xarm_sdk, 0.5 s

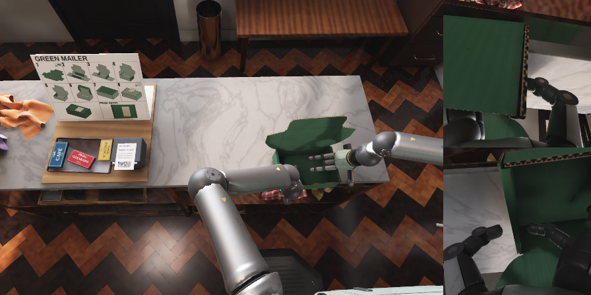R 557 -145 915, 23 6 -97, -2 100 6, 36, tips 0 -31 129, 23 103 129, 0 23 131, -23 103 129. L 537 81 873, 50 -4 -87, -2 100 -5, 4, tips 0 12 128, 23 -79 144, 0 -9 130, -23 -87 141. Base. Camera 200 338 1940, 40 -2 -92, -4 -100 1
right.set_servo_cartesian([557.5, -145.1, 914.6, 176.7, 13.5, -179.5])
right.set_gripper_position(242)
right.move_thumb(0.0, -30.6, 128.7)
right.move_index(23.0, 102.6, 129.1)
right.move_middle(0.0, 23.0, 130.8)
right.move_ring(-23.0, 102.7, 128.8)
left.set_servo_cartesian([537.4, 81.2, 873.0, -176.5, 29.9, -177.3])
left.set_gripper_position(25)
left.move_thumb(0.0, 12.0, 128.5)
left.move_index(23.0, -78.5, 144.3)
left.move_middle(0.0, -9.4, 130.1)
left.move_ring(-23.0, -86.9, 141.4)
base.move(0.0, 0.0, 0.0)

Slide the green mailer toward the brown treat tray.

right.set_servo_cartesian([558.6, -146.0, 883.8, 176.7, 15.8, -180.1])
right.set_gripper_position(163)
right.move_thumb(0.0, -22.7, 129.1)
right.move_index(23.0, 103.3, 129.1)
right.move_middle(0.0, 17.8, 130.5)
right.move_ring(-23.0, 102.8, 128.8)
left.set_servo_cartesian([537.3, 81.4, 872.9, -176.6, 29.9, -177.4])
left.set_gripper_position(0)
left.move_thumb(0.0, -1.4, 119.4)
left.move_index(23.0, -77.2, 144.9)
left.move_middle(0.0, 12.6, 114.1)
left.move_ring(-23.0, -89.2, 140.1)
base.move(0.0, -0.1, 0.0)
